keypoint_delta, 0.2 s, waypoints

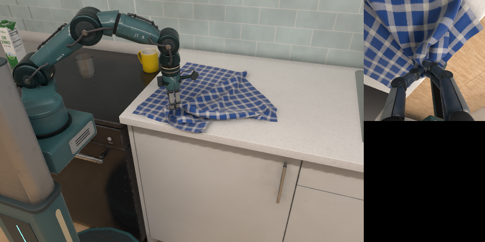R -54 585 904, 0 100 0, 30 0 -95, 0, tips 0 -7 122, 10 2 124, -10 3 123. Camera 699, -2 58 81, 100 4 0

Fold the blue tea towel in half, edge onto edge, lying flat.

R477518520497500503504500496t500529480i500475484m500478487
